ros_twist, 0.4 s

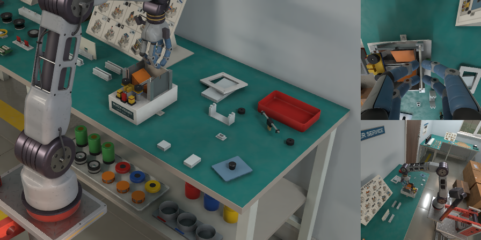R 811 34 139, -1 -1 -100, 100 -3 -1, 4, tips 18 -11 144, 18 9 144, -18 10 144, -18 -10 145. Base. Camera -389 -1053 1100, 62 51 -59, 64 -76 2

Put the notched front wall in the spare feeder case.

twist: {linear: {x: 0.008, y: 0.144, z: 0.079}, angular: {x: 0.00, y: 0.00, z: 0.00}}
gripper: {position: 0.015}
thumb: {thumb_x: 0.000, thumb_y: -0.016, thumb_z: 0.006}
index: {index_x: 0.000, index_y: 0.018, index_z: 0.004}
middle: {middle_x: 0.000, middle_y: 0.017, middle_z: 0.004}
ring: {ring_x: 0.000, ring_y: -0.017, ring_z: 0.004}
cmd_vel: {linear: {x: 0.000, y: 0.000}, angular: {z: 0.000}}
